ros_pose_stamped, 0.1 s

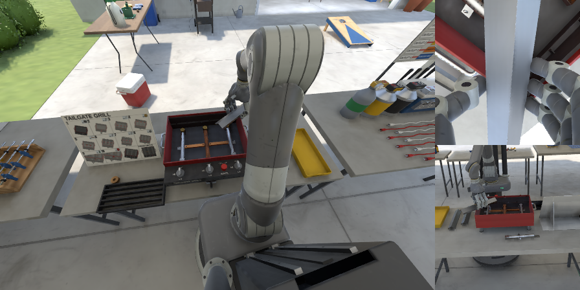R 583 -130 209, 3 4 -100, 86 50 5, 52, tips 0 -39 176, 30 36 178, 0 36 178, -30 36 178. Base. Head -15 55. Camera 10 138 773, 55 -15 -82, -26 -97 0
pose: {position: {x: 0.5831, y: -0.1298, z: 0.2091}, orientation: {x: 0.499, y: 0.866, z: 0.025, w: 0.005}}
gripper: {position: 0.0515}
thumb: {thumb_x: 0.0000, thumb_y: -0.0386, thumb_z: 0.1757}
index: {index_x: 0.0303, index_y: 0.0363, index_z: 0.1779}
middle: {middle_x: 0.0000, middle_y: 0.0362, middle_z: 0.1780}
ring: {ring_x: -0.0303, ring_y: 0.0363, ring_z: 0.1779}
base: {forward: 0.0000, left: 0.0000, turn_left: 0.000}
head: {pan: -0.263, tilt: 0.960}

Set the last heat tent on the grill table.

pose: {position: {x: 0.5908, y: -0.1775, z: 0.2089}, orientation: {x: 0.554, y: 0.832, z: 0.020, w: 0.005}}
gripper: {position: 0.0366}
thumb: {thumb_x: 0.0000, thumb_y: -0.0243, thumb_z: 0.1726}
index: {index_x: 0.0303, index_y: 0.0288, index_z: 0.1767}
middle: {middle_x: 0.0000, middle_y: 0.0283, middle_z: 0.1767}
ring: {ring_x: -0.0303, ring_y: 0.0288, ring_z: 0.1767}
head: {pan: -0.265, tilt: 0.959}
